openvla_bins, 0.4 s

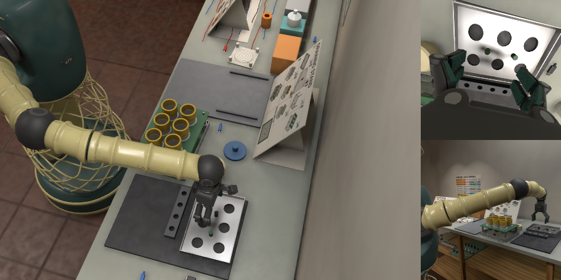R -4 214 1379, 0 57 82, -35 77 -53, 99. Camera 1354, -1 -58 -82

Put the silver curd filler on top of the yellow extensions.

138 160 141 127 119 115 224
